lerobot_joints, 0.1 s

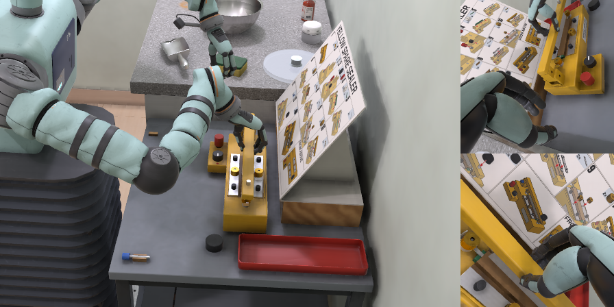R joints 70 30 -61 100 69 -110 110, 526 -18 926, 0 -2 -100, 100 1 0, 14, tips 13 27 104, 19 53 105, 3 55 105. L joints 63 89 -58 124 101 -53 23, 444 235 988, 0 0 -100, -71 71 0, 25, tips 13 -20 104, 18 -58 105, 4 -58 105. Torso joints 251. Base. Camera 491 -1170 1769, -1 80 -60, 100 4 4
{"right_j1.pos": 70.0, "right_j2.pos": 30.0, "right_j3.pos": -60.5, "right_j4.pos": 100.2, "right_j5.pos": 68.8, "right_j6.pos": -109.6, "right_j7.pos": 109.7, "right_grip.pos": 18, "right_thumb_x.pos": 12.9, "right_thumb_y.pos": 27.0, "right_thumb_z.pos": 104.0, "right_index_x.pos": 18.5, "right_index_y.pos": 53.4, "right_index_z.pos": 105.1, "right_middle_x.pos": 3.2, "right_middle_y.pos": 54.6, "right_middle_z.pos": 105.3, "left_j1.pos": 63.0, "left_j2.pos": 88.5, "left_j3.pos": -58.1, "left_j4.pos": 124.2, "left_j5.pos": 100.7, "left_j6.pos": -53.1, "left_j7.pos": 22.7, "left_grip.pos": 31, "left_thumb_x.pos": 12.8, "left_thumb_y.pos": -20.4, "left_thumb_z.pos": 104.4, "left_index_x.pos": 17.9, "left_index_y.pos": -58.0, "left_index_z.pos": 105.2, "left_middle_x.pos": 3.8, "left_middle_y.pos": -57.8, "left_middle_z.pos": 104.8, "t1.pos": 250.7, "forward.pos": 0.0, "left.pos": 0.0, "turn_left.pos": 0.0}

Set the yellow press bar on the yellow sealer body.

{"right_j1.pos": 69.7, "right_j2.pos": 30.0, "right_j3.pos": -60.6, "right_j4.pos": 100.2, "right_j5.pos": 68.4, "right_j6.pos": -109.3, "right_j7.pos": 109.6, "right_grip.pos": 0, "right_thumb_x.pos": 15.9, "right_thumb_y.pos": 52.1, "right_thumb_z.pos": 93.0, "right_index_x.pos": 17.1, "right_index_y.pos": 36.7, "right_index_z.pos": 98.7, "right_middle_x.pos": 3.7, "right_middle_y.pos": 45.4, "right_middle_z.pos": 101.5, "left_j1.pos": 63.0, "left_j2.pos": 88.5, "left_j3.pos": -58.1, "left_j4.pos": 124.2, "left_j5.pos": 100.7, "left_j6.pos": -53.1, "left_j7.pos": 22.8, "left_grip.pos": 30, "left_thumb_x.pos": 12.8, "left_thumb_y.pos": -20.3, "left_thumb_z.pos": 104.4, "left_index_x.pos": 17.9, "left_index_y.pos": -58.1, "left_index_z.pos": 105.2, "left_middle_x.pos": 3.8, "left_middle_y.pos": -57.8, "left_middle_z.pos": 104.7, "t1.pos": 250.8, "forward.pos": 0.0, "left.pos": 0.0, "turn_left.pos": 0.0}
